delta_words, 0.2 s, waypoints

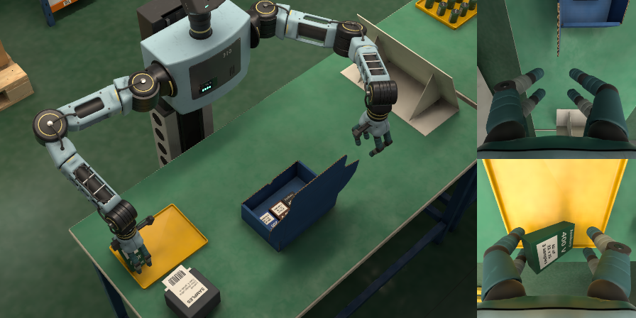R -337 1648 896, 1 100 0, 66 -1 -75, 91, tips 18 -55 132, 19 53 132, -19 53 132, -19 -53 132. L 372 1438 1147, 0 100 0, -66 0 76, 36, tips 19 26 131, 19 -26 131, -19 -26 131, -19 26 131. Base. Camera 2500, -1 80 61, 100 1 0

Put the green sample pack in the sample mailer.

R left 4 down 7 away 3 open 9t500496500i500505499m500504499r500495499 L tipaway 0 close 1t500500500i500500500m500500501r500500500 B500500500
